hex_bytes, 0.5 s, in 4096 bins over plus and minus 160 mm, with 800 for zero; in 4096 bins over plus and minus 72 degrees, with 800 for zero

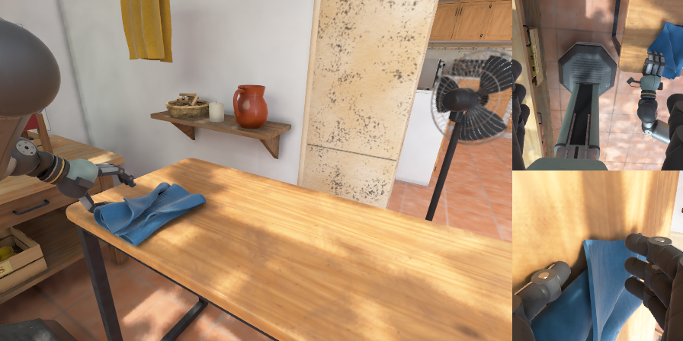R -353 342 637, 46 65 61, 38 -76 52, 50, tips 0 -35 145, 23 33 147, 0 33 147, -23 33 146. L -503 -153 847, 0 100 0, 85 0 -52, 126, tips 0 76 145, 23 -74 147, 0 -74 147, -23 -74 147. Camera 1154, 1 39 92, 100 -2 0

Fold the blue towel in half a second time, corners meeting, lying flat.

7B885B87E8008008009A7800800800800800800800800800800800800800801800800800800000800800800800800800800800800800800800
